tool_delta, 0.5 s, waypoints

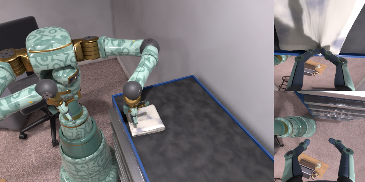R -260 594 527, 23 97 13, 50 0 -87, 36, tips 0 -24 97, 0 23 97. L -25 649 550, 0 100 0, 33 0 -94, 0, tips 0 7 94, 0 -2 92. Camera 1646, -1 66 75, 100 2 0

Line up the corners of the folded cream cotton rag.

R500500500500500500501t500500500i500501500 L490501501t500476481i500529472
